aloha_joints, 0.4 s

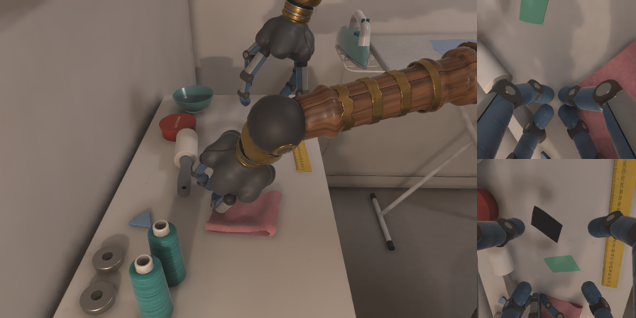R joints 40 81 -79 81 68 -85 -96, 882 -273 126, 31 0 -95, -67 71 -22, 109, tips 0 -65 179, 64 0 179, 0 64 179, -65 0 179. L joints -36 79 91 50 -46 -69 -28, 976 -59 23, 37 -48 -80, -91 -4 -41, 15, tips 0 17 177, 18 0 177, 0 -18 177, -17 0 177. Torso joints 287. Camera 888 519 504, 7 -81 -58, -100 -6 -3
[-0.628, 1.377, 1.594, 0.864, -0.799, -1.203, -0.486, 0.08, 0.000, 0.017, 0.177, 0.018, 0.000, 0.177, 0.000, -0.018, 0.177, -0.017, 0.000, 0.177, 0.701, 1.414, -1.384, 1.413, 1.179, -1.482, -1.672, 0.56, 0.000, -0.065, 0.179, 0.064, 0.000, 0.179, 0.000, 0.064, 0.179, -0.065, 0.000, 0.179, 0.287]

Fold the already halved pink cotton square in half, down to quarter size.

[-0.551, 1.375, 1.582, 0.748, -0.787, -1.262, -0.564, 0.00, 0.000, 0.006, 0.172, 0.002, 0.000, 0.168, 0.000, -0.002, 0.168, -0.002, 0.000, 0.168, 0.702, 1.414, -1.383, 1.416, 1.179, -1.483, -1.671, 0.56, 0.000, -0.065, 0.179, 0.065, 0.000, 0.179, 0.000, 0.064, 0.179, -0.065, 0.000, 0.179, 0.287]
